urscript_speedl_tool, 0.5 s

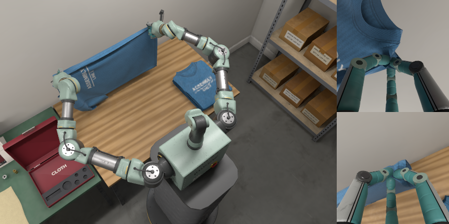R -80 1190 1250, -51 57 64, 70 71 -8, 2, tips 0 -8 145, 3 7 144, -12 2 140. L -544 1188 882, -51 57 64, -78 -1 -62, 4, tips 0 0 144, 11 -9 142, -11 -11 145. Base. Camera 2445, 2 87 50, 100 -2 0

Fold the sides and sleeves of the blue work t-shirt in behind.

speedl(in_tool([-0.083, 0.145, -0.029, -0.27, -0.15, 0.00]), a=5) # right
rq_move(216) # right
set_thumb([0.000, 0.000, 0.000]) # right
set_index([0.000, 0.000, 0.000]) # right
set_middle([0.000, 0.000, 0.000]) # right
speedl(in_tool([0.167, -0.001, -0.028, 0.01, 0.29, -0.01]), a=5) # left
rq_move(216) # left
set_thumb([0.000, 0.000, 0.000]) # left
set_index([0.000, 0.000, 0.000]) # left
set_middle([0.000, 0.000, 0.000]) # left
set_base([0.000, 0.000, 0.000])
